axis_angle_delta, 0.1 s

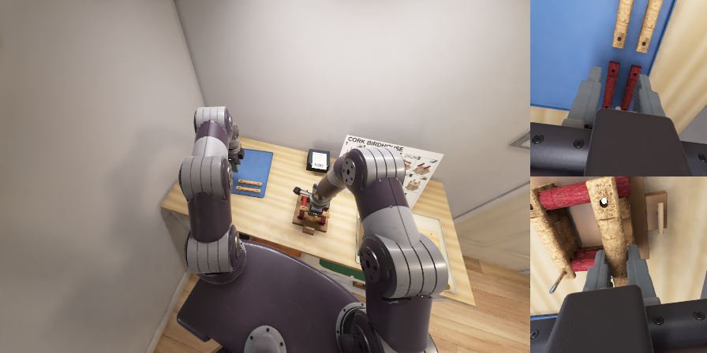R 420 6 127, 13 2 -99, -98 -16 -13, 21. L 471 421 152, 0 0 -100, -96 -27 0, 38. Base. Head 26 55. Camera 8 34 894, 52 25 -82, 44 -90 0

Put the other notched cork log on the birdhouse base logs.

right position: 0.0 0.0 -2.3; gripper: 1.9
left position: 0.0 0.0 0.0
base: 0.0 0.0 0.0
